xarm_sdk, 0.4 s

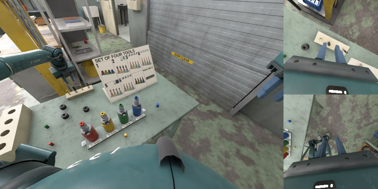R 393 -323 1104, 0 0 -100, -12 -99 1, 31. L 523 592 913, 14 24 -96, 86 -51 0, 28. Base. Head 12 46. Camera 108 17 1323, 68 14 -72, 21 -98 0
right.set_servo_cartesian([393.4, -322.7, 1103.8, 179.7, 0.1, -6.9])
right.set_gripper_position(237)
left.set_servo_cartesian([523.0, 591.7, 913.2, -179.9, -16.1, 59.0])
left.set_gripper_position(214)
base.move(0.0, 0.0, 0.0)
head.move(11.9, 45.9)

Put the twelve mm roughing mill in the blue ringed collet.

right.set_servo_cartesian([393.3, -322.7, 1103.7, 179.7, 0.1, -6.9])
left.set_servo_cartesian([524.6, 602.3, 896.9, -180.0, -17.0, 55.9])
head.move(11.8, 45.8)
